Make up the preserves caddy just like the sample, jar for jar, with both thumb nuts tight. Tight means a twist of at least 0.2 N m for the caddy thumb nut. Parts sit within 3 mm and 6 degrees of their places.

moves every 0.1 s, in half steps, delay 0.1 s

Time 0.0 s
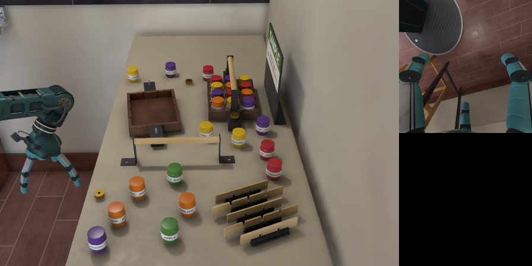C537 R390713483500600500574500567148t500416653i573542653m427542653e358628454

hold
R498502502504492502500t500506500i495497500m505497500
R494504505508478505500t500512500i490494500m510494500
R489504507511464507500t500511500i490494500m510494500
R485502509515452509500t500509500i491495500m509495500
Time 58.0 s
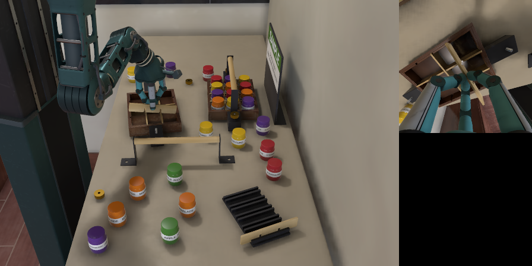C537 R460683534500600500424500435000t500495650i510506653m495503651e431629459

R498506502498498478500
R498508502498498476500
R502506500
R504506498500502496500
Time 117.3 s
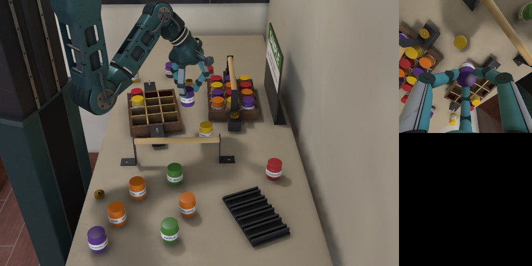C537 R485663523501600500404501472031t500478651i522513651m479512651e434637474

R389506527500474502500m536481474
R391510535500474502500m536481474
R396516543500476502500m536481474
R410528546500482502500m536481474
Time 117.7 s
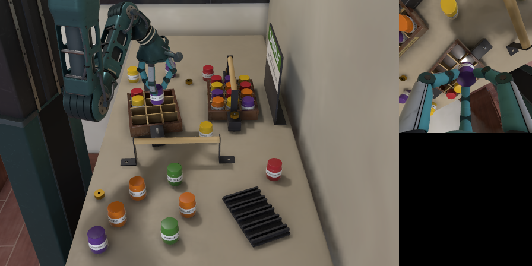C537 R462664529501600500411501455031t500478651i522513651m479512651e432636464

R424538546500488502500m536481474
R449544534m536481474
R472542518i463480473m536481474
R491532507502500502500i463480473m536481474
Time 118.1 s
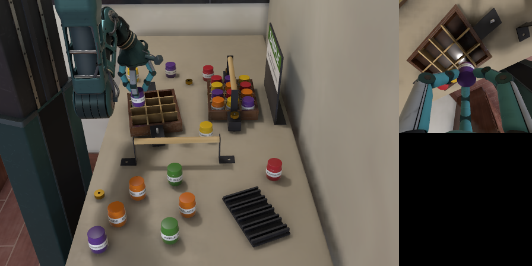C537 R448672537501600499414500449031t500478651i522513651m479512651e436637466

R498522500i463480473m536481474
R500512498i463480473m536481474
R500506500i463480473m536481474
R500502502i463480473m536481474
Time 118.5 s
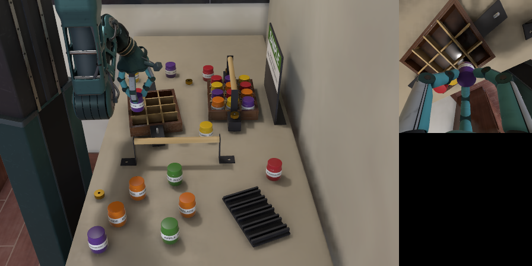C537 R448676537500600500414500449031t500478651i522513651m479512651e436637465

Ri463480473m536481474
Ri463480473m536481474
Ri463480473m536481474
R500502500i463480473m537481474
R500510502i463480473m537481474
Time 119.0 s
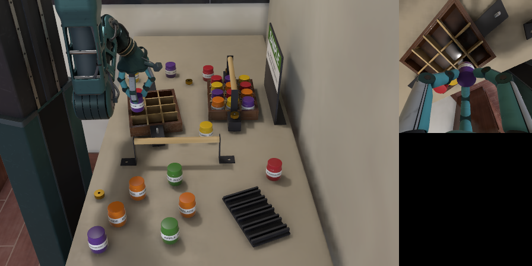C537 R448676537500600500414500449031t500478651i522513651m479512651e436637465

R500518502i463480473m537481474
R500524500500500502500i463480473m537482474
R500528500i463480473m537482474
R500530500500500500500i463480473m537482474
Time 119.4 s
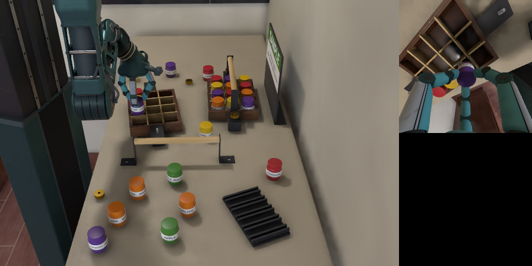C537 R448681537499600500414499449031t500478651i522513651m479512651e436637464

R500528500i463480473m537482474
R500520500i463480473m537482474
R500512500i463480473m537482474
Ri463480473m537482474
